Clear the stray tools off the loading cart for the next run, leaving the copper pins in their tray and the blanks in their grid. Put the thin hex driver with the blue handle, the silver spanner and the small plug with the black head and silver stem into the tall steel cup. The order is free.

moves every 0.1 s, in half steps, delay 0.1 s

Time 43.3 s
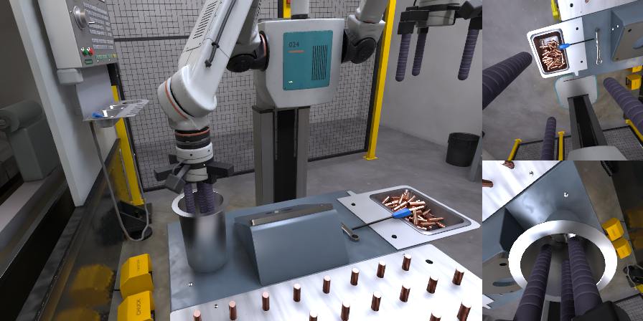C522 R472582373500600500415500448029e505452438 L596521408500600500404500473116e617424499

R534416511 L577490535
R558434516500504500500 L577490535
R582458520503506499500e558480533 L577490533
R600480525503508499504e570490530 L575490533
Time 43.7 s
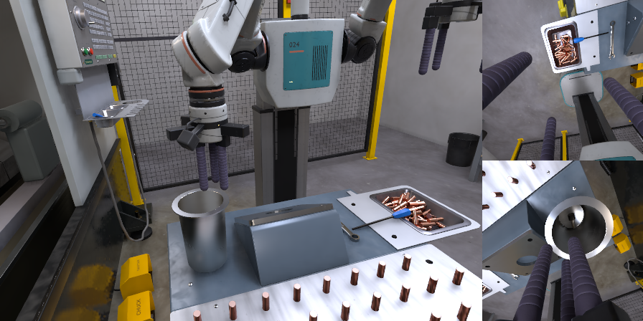C522 R479565375499600499414499450029e512442448 L612519416500600500404500473116e627421508

R611498529500508500500e570498530 L570492530
R613506530500508500500e553496529 L558492528
R613514530501506498500e522490521 L539494521
R609518528501506498500e503490514 L521496512
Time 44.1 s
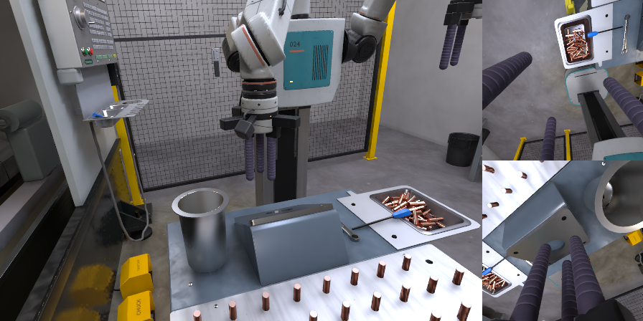C522 R503563380499600500411499455033e526439456 L627518422500600500404500473116e635420515

R608520526500508500500e503494510 L509498505
R610522526500508500505e505500504
R611524529501506498500e507506498 L499498502
R611526529501506498504e509512493
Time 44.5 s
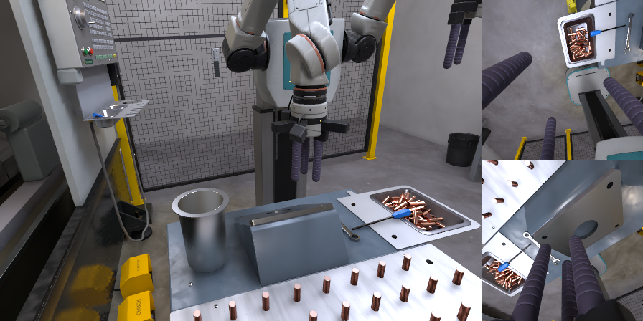C522 R530569387499600500408499460033e528437459 L630518424500600500404500473116e636420516

R609528528501508498500e511516487
R607530527499508497500e511520483
R608530526499508497500e514526480
R607532527501508498503e519534477
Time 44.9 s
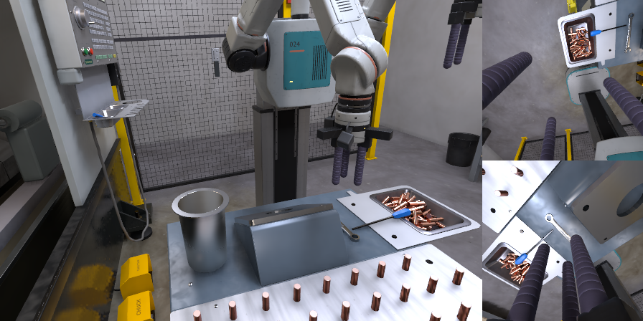C522 R552575393499600500406499465037e531440458 L630518424500600500404500473116e636420516

R605534527500508500500e519538473 L499498502
R603538526498506499500e516544468
R603540526499506497500e521552467
R597542526501506498500e526558469
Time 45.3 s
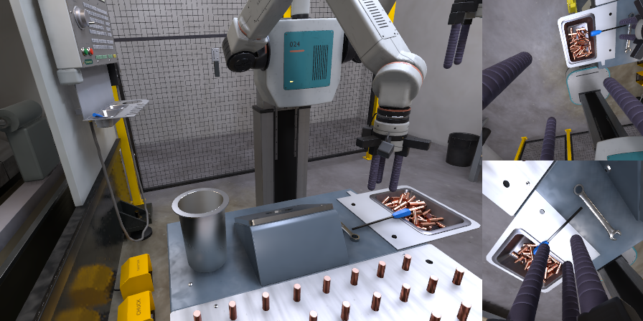C522 R576583399499600500405499470037e535447453 L630518424500600500404500473116e636420516

R581542522501506498500e523556472
R564538518499504497500e516552474
R541526511e510538480
R521514506e505526487
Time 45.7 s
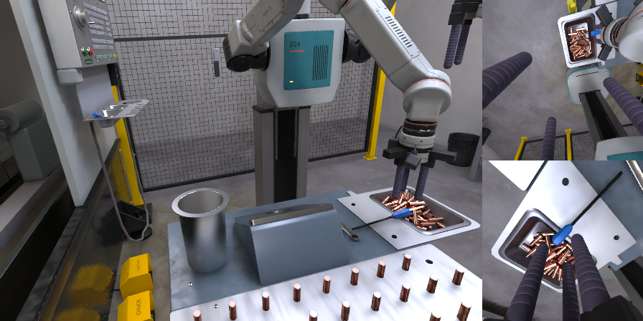C522 R596593404499600501403499474040e541459448 L631518424500600500404500473116e636420516

R507506503e501516492
Re500508496
hold
hold
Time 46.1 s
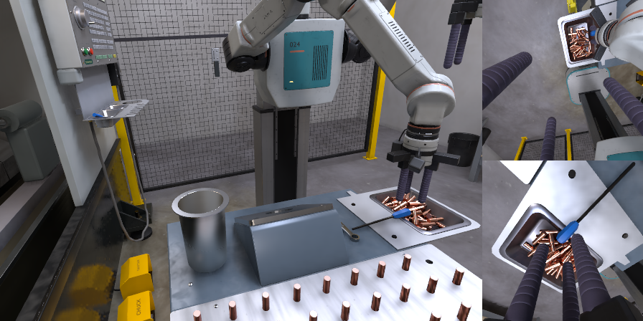C522 R597595404499600500403500474040e541462447 L630518424500600500404500473116e636420517

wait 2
R496498500 L495496502
hold
R496498500
hold
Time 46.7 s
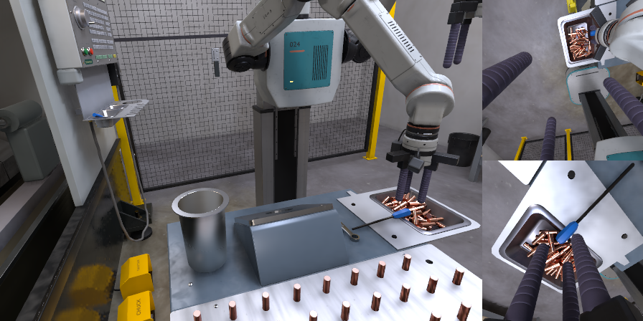C522 R597595404500600500403500474040e541461447 L630517424500600500404500473116e636420517

hold
hold
R497506501e497512490
R497516501500502500503e496522483
R496528499e493530478
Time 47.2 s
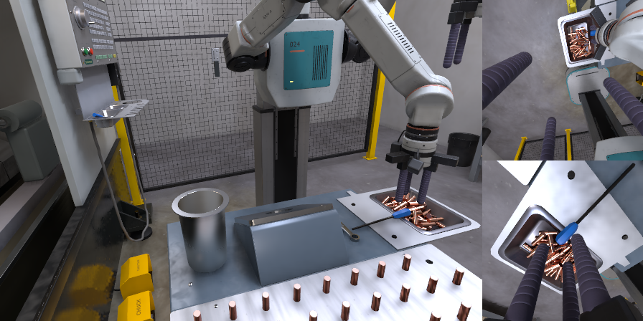C522 R597596404500600500403500474040e541462446 L630517424500600500404500473116e636420517

R496538499498500499497e492536476
R496540500498500499500e497536480
R496536500500500500493
R497524501
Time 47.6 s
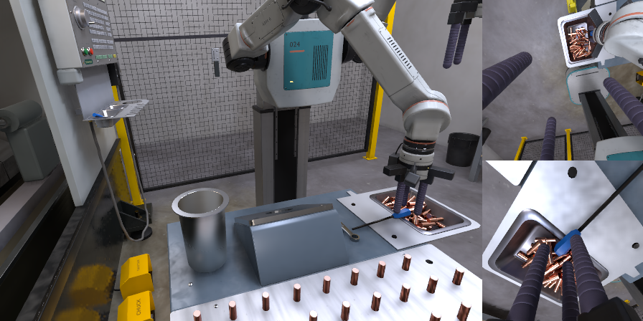C522 R596604404499600500403500475036e540468442 L630517424500600500404500473116e636420517

R499512502
R499504502
hold
R497498501
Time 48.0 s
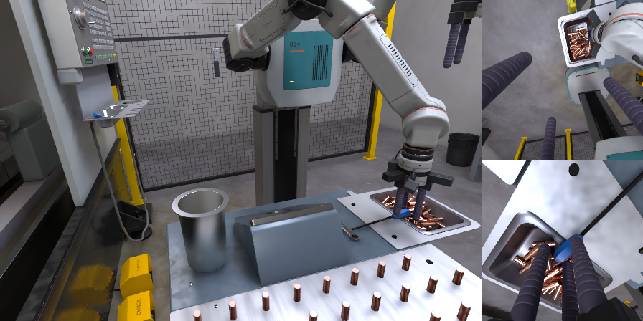C522 R597607404499600500403500475036e541471441 L630517424500600500404500473116e636420517

R497498501498500499464
hold
hold
hold
